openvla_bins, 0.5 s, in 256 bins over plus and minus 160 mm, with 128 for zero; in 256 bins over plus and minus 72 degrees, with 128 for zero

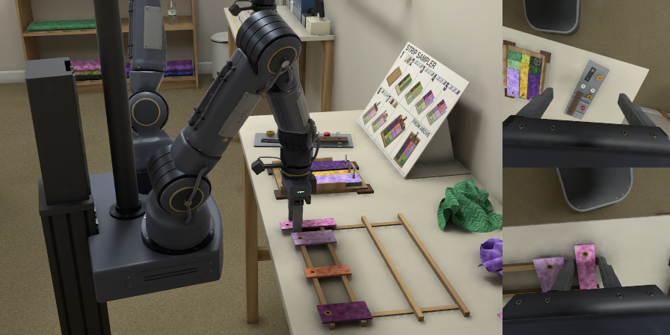R 102 125 1481, 1 90 43, -13 -43 89, 41. L 36 -311 1809, 1 90 43, -30 -41 86, 110. Base. Camera 1629, -1 -90 -43

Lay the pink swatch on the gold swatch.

128 128 128 128 128 127 60 128 128 128 128 128 128 255 128 128 128
